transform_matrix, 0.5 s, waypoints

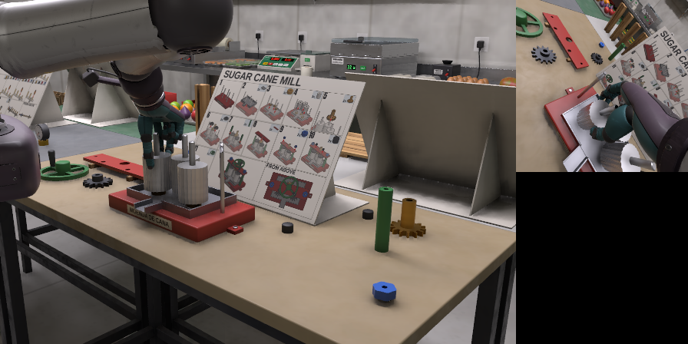R 421 169 111, 0 0 -100, 72 69 0, 55, tips 14 11 124, 24 80 125, 6 80 125, -10 43 56, -22 42 51. Base. Camera 2 -839 391, 53 80 -28, 83 -55 1
matrix: -0.689 0.725 0.001 0.421 0.725 0.689 0.000 0.169 0.000 0.001 -1.000 0.111; gripper: 0.055; thumb: 0.014 0.011 0.124; index: 0.024 0.080 0.125; middle: 0.006 0.080 0.125; ring: -0.010 0.043 0.056; little: -0.022 0.042 0.051
base: 0.000 0.000 0.000

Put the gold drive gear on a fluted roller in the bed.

matrix: -0.689 0.725 -0.001 0.421 0.725 0.689 0.000 0.169 0.000 -0.001 -1.000 0.113; gripper: 0.069; thumb: 0.015 0.005 0.124; index: 0.024 0.089 0.125; middle: 0.006 0.089 0.125; ring: -0.010 0.040 0.063; little: -0.021 0.039 0.057
